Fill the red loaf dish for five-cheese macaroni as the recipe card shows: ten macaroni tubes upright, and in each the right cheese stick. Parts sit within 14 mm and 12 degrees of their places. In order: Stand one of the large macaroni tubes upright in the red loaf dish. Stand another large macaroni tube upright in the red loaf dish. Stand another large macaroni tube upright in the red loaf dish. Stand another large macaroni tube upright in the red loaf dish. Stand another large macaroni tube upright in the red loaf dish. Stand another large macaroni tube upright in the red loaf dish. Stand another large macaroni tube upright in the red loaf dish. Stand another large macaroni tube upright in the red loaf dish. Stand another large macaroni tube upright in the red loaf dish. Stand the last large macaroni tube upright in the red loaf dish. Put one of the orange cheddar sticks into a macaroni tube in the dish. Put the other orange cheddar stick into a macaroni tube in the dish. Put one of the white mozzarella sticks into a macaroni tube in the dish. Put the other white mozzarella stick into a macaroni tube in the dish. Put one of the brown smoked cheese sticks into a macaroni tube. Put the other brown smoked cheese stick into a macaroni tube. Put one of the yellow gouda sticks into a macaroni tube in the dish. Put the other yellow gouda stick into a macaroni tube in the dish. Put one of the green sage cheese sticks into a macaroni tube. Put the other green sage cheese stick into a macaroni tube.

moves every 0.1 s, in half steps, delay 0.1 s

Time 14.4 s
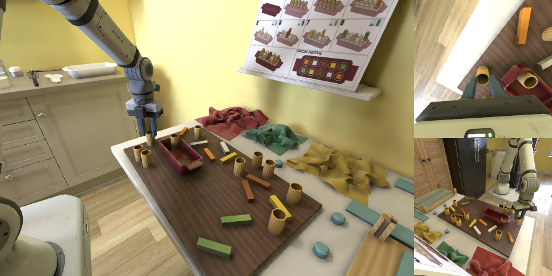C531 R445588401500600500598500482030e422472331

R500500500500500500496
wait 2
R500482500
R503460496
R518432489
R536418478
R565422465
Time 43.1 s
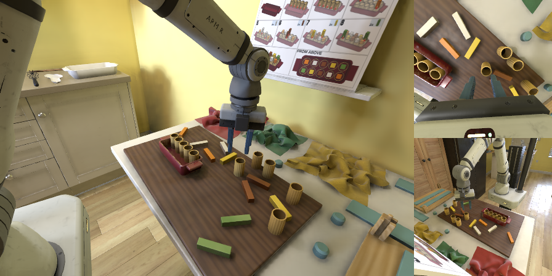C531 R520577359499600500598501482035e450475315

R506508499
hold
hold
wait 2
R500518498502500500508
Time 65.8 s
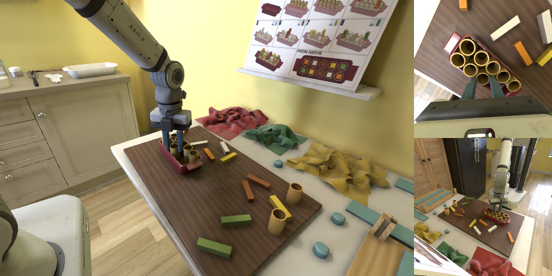C531 R471586375500600500598500482030e429468317

hold
R500500500500500500515
R500500500500500500505
hold
hold
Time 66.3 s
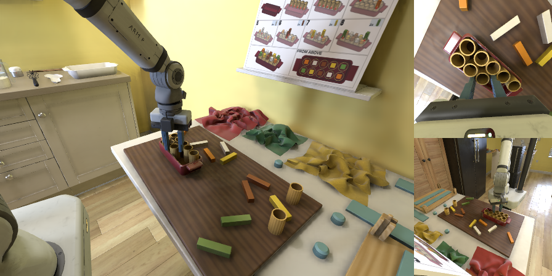C531 R471587375500600500598500482040e429468317

hold
hold
hold
hold
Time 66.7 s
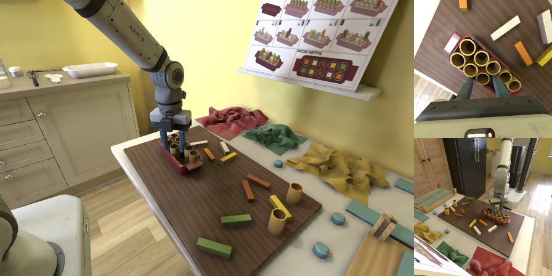C531 R471587375500600500598500482043e429468317

hold
hold
R500484500
R503470496
R520460481
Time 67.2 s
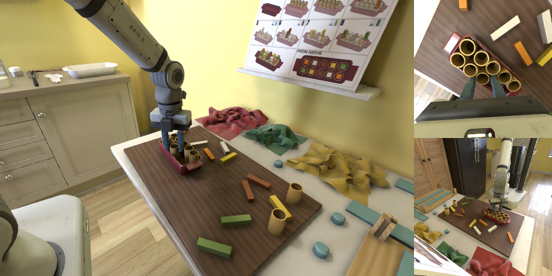C531 R471586375500600500598500482035e429468317

R540462460
R565468434
R582476417
R592482409
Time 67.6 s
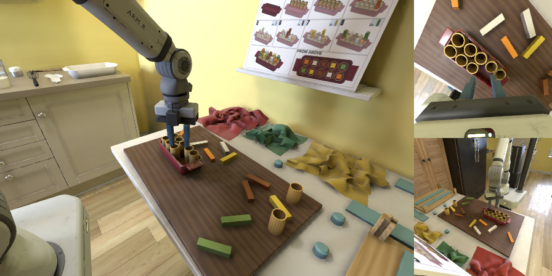C531 R479578368500600500598500482035e428466310

R594488407
R594492407
R596494407
R596498407
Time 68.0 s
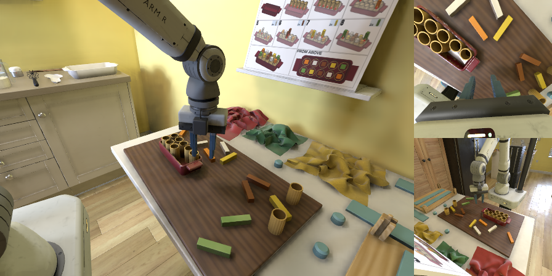C531 R497575349499600501598501482035e433466305

R594500405
R594504407
R591506411
R584508420
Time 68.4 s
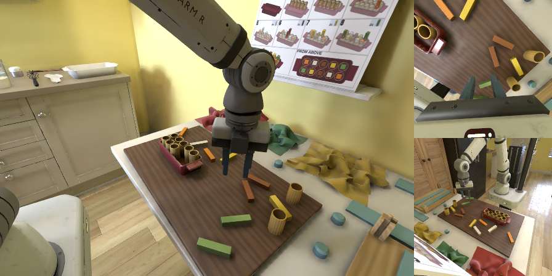C531 R516575331499600501598501482035e442468301

R572510428
R559512444
R544514457
R529512473
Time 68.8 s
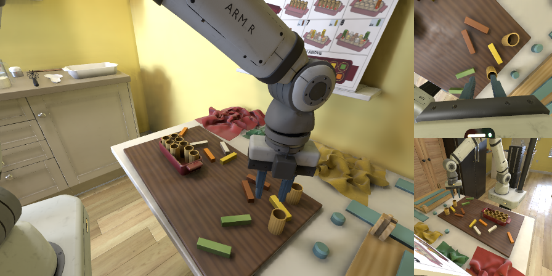C531 R531577316499600501598501482035e452472298

R515510484
R505508493
R502504498
hold
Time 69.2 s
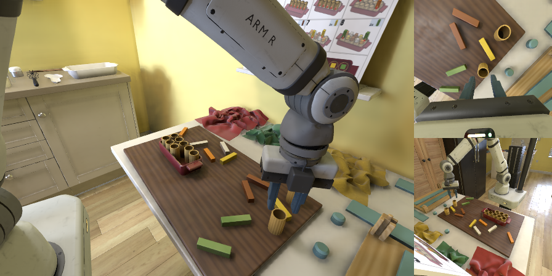C531 R535579312499600500598501482035e456474297

hold
hold
R500514498500502498508
R500530498
R500538498
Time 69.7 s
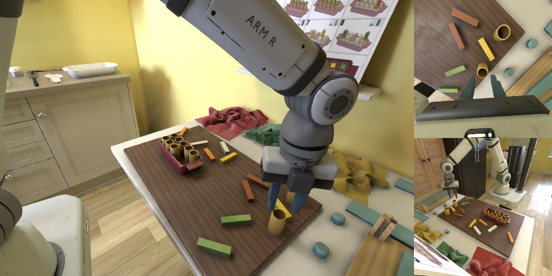C531 R535581312500600500598500481037e457475297

R500536500
R500526500
R500516500
R500506500
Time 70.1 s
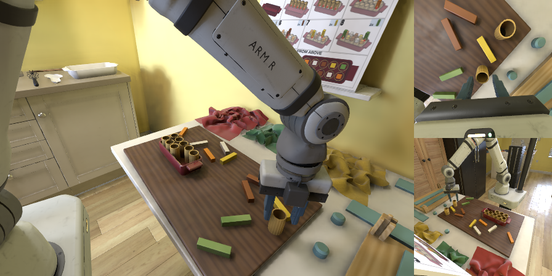C531 R535587312500600500598500481043e459476298

hold
hold
R500500500500500500484
hold
hold
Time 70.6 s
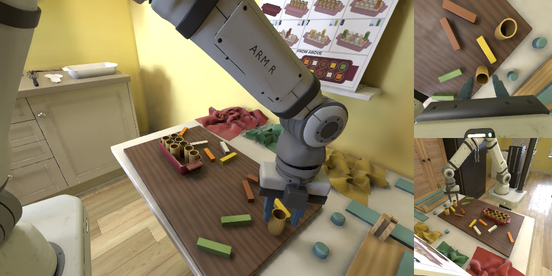C531 R535588312500600500598500481042e460476298

hold
hold
hold
R498480500500500500497
R495460505500500500497
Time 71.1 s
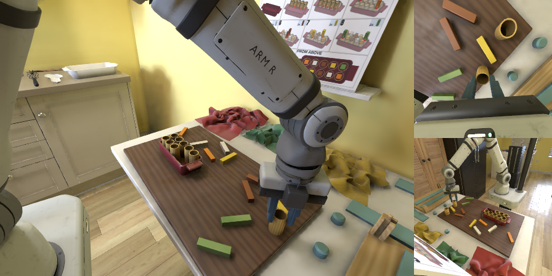C531 R535587312500600500598500481029e459476298

R475438524
R451432546
R427436568
R412450582
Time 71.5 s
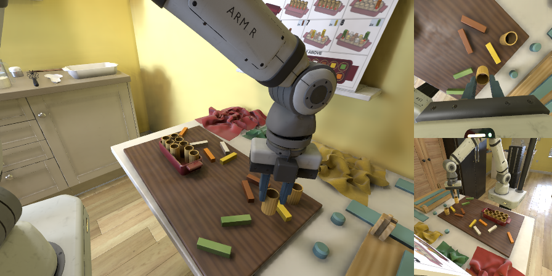C531 R527575320501600500598499481029e447470299

R404466591
R400476594
R398482595
R399488596
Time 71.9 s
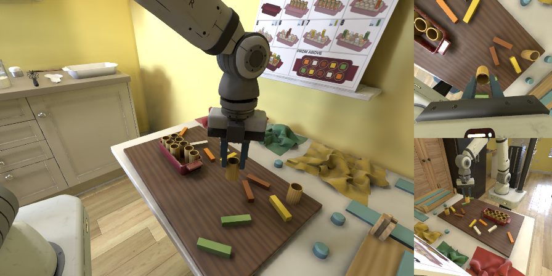C531 R507569339501600500598499481029e433466301

R400494594500498502500
R402498592
R409502585
R419508575502500502500
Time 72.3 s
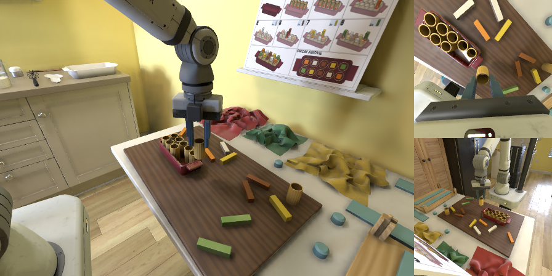C531 R490568355501600499598499482029e427464303

R436512560
R451514548
R468514531
R483514517
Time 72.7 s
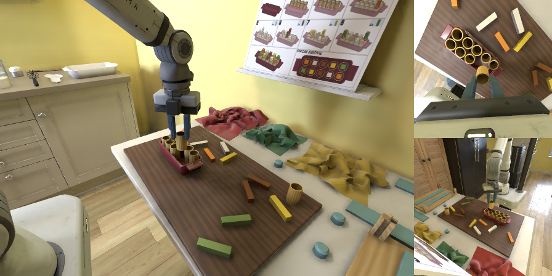C531 R478570366501600499598499482029e424464306

R493508507
hold
hold
R500500500
hold
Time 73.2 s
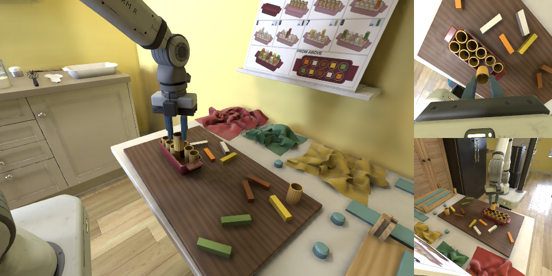C531 R476572368500600500598500482029e424465307

hold
R500506500
R500514500
R500524500
R500530500
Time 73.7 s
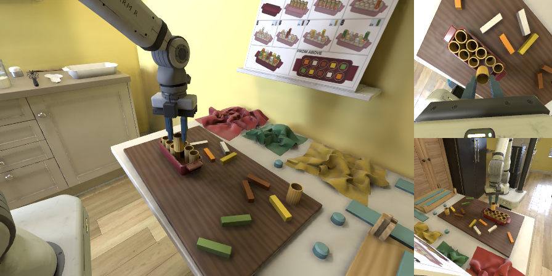C531 R476573368500600500598500482029e425465308

R500538500
R498542502
R497540504
R497536504
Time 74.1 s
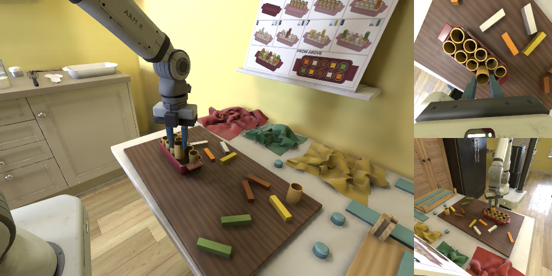C531 R476581368500600500598500482029e428466312

R500526502
R500516500
hold
R500504500
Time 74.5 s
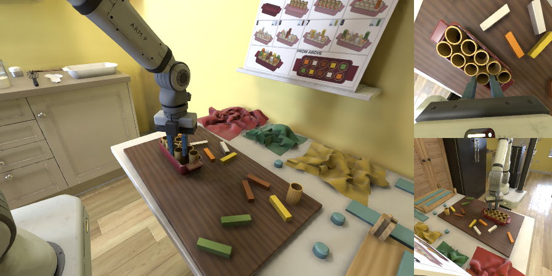C531 R476586368500600500598500482029e430467314

hold
hold
hold
R500500500500500500506
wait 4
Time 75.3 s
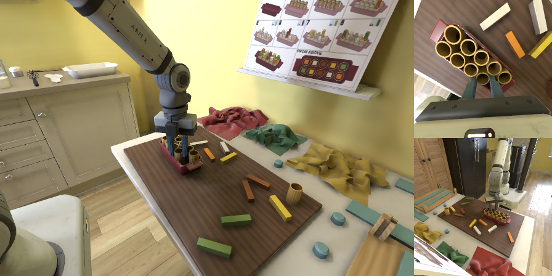C531 R476587368500600500598500482029e430467314

hold
hold
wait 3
R500482498
R505466497
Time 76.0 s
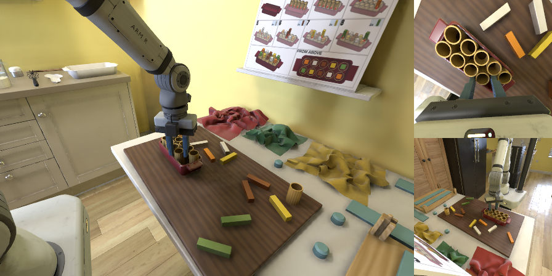C531 R476587368500600500598500482035e430467314

R531456485
R562462471
R596468454
R614476443
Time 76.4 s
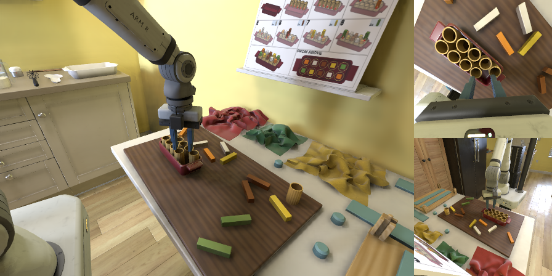C531 R482579366500600500598500482035e429466310

R627484439
R629490438
R629494438
R629496438
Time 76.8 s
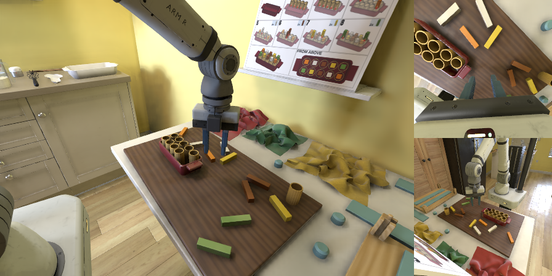C531 R509575352499600500598501482035e443470309

R629502440
R627504439
R616508444
R605510450
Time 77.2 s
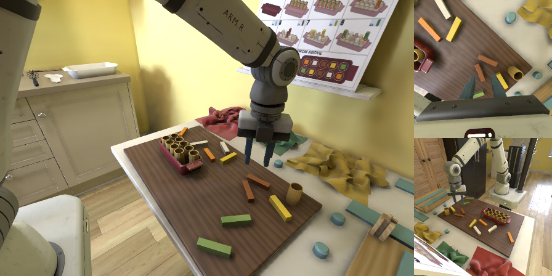C531 R532575342499600500598501482035e455475308

R584514460
R564514471
R542514481
R524512490
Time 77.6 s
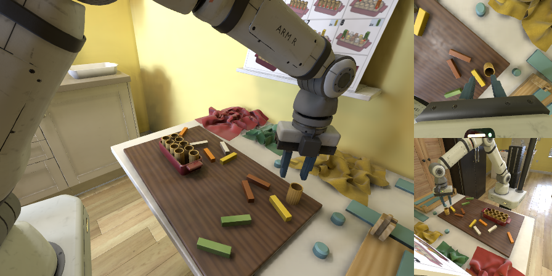C531 R550578333499600500598501482035e468483307

R509508496
hold
hold
R500500500
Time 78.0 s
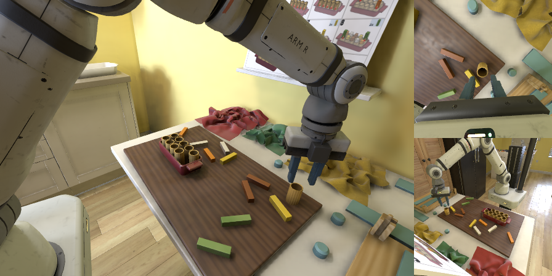C531 R553579332500600500598500482035e470485307

hold
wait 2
R500516502500500500508
R499530504
R500538502
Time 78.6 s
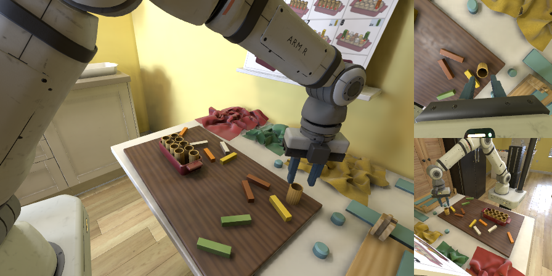C531 R553583332500600500598500482040e471486307

R500534500
R500526500
R500516500
R500508500
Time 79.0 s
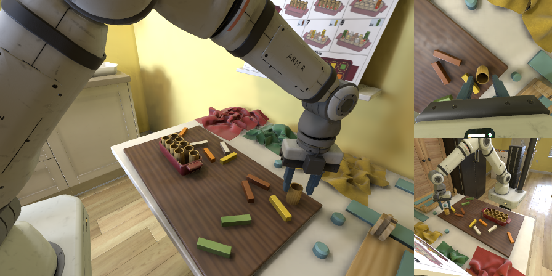C531 R553588332500600500598500482043e473487308

hold
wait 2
R498498500500500500484
hold
hold
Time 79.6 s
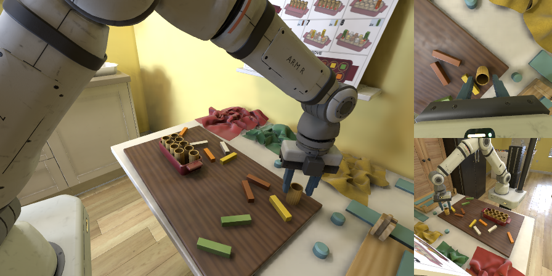C531 R553588332500600500598500482043e473488308

hold
hold
R500500500500500500496
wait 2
R500482500
R493462503
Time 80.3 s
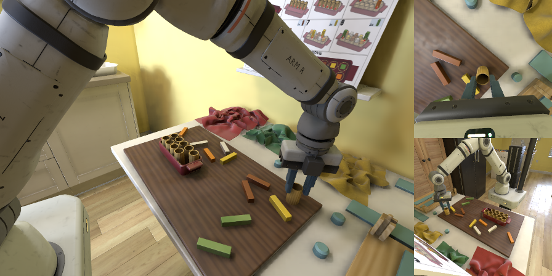C531 R553588332500600500598500482029e472487308

R472440511
R443430522
R412436535
R391450543
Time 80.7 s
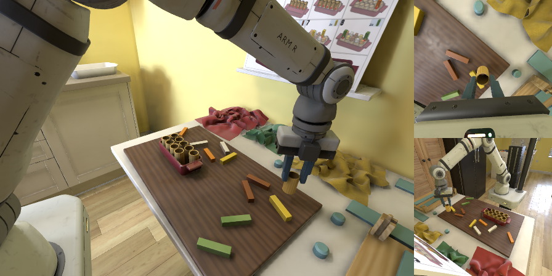C531 R547578334500600500598500482029e466482307

R379464549
R379472549
R377482551502500502500
R375488551
